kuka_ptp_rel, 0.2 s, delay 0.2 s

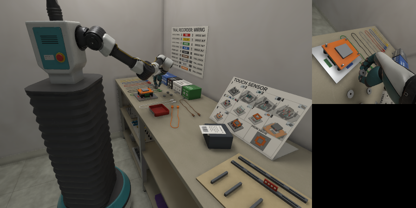R joints 22 47 72 76 -80 -59, 466 -486 100, 0 1 -100, 70 71 0, 17, tips 15 29 124, 23 59 125, 7 62 125, -10 43 56, -22 42 51. Torso joints 458. Base. Camera -902 -565 534, 91 6 -41, 7 -100 -1

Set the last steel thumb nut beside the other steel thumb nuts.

PTP_REL {A1 -0.79, A2 -2.59, A3 -3.20, A4 -4.24, A5 7.25, A6 4.99}
GRIP(1.8)
